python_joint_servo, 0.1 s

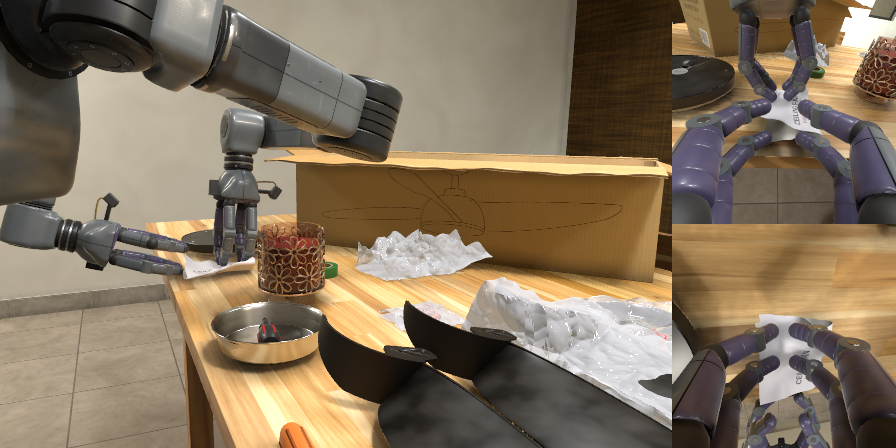R joints 68 30 -79 82 -100 97 5, 554 -43 23, -21 -3 -98, -67 -72 17, 10, tips 22 -14 176, 22 15 176, -22 15 176, -22 -15 176. L joints 11 74 -52 136 153 11 -5, 473 36 35, 62 -73 -28, -74 -66 11, 30, tips 22 25 176, 22 -24 176, -22 -25 176, -22 25 176. Torso joints 541. Camera -379 -660 296, 91 38 -18, 39 -92 0
right.servo_j([1.194, 0.530, -1.371, 1.437, -1.746, 1.688, 0.080])
right.gripper.move(0.010)
right.move_thumb(0.022, -0.014, 0.176)
right.move_index(0.022, 0.015, 0.176)
right.move_middle(-0.022, 0.015, 0.176)
right.move_ring(-0.022, -0.015, 0.176)
left.servo_j([0.195, 1.297, -0.916, 2.381, 2.668, 0.183, -0.084])
left.gripper.move(0.030)
left.move_thumb(0.022, 0.025, 0.176)
left.move_index(0.022, -0.024, 0.176)
left.move_middle(-0.022, -0.025, 0.176)
left.move_ring(-0.022, 0.025, 0.176)
torso.move(0.541)

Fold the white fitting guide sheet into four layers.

right.servo_j([1.191, 0.527, -1.372, 1.432, -1.744, 1.687, 0.077])
right.gripper.move(0.016)
right.move_thumb(0.022, -0.019, 0.178)
right.move_index(0.022, 0.016, 0.176)
left.servo_j([0.197, 1.308, -0.914, 2.389, 2.675, 0.186, -0.079])
left.gripper.move(0.029)
left.move_thumb(0.022, 0.024, 0.175)
left.move_middle(-0.022, -0.027, 0.177)
